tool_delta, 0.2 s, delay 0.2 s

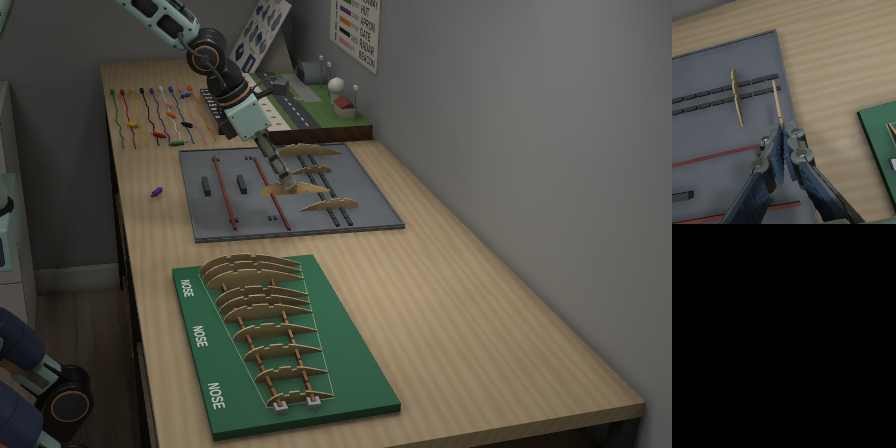R -74 572 1444, 48 87 13, 27 0 -96, 2. Base. Camera 1537, 1 42 91, 100 -3 0

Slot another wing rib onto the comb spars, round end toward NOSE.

R473597485500499500498
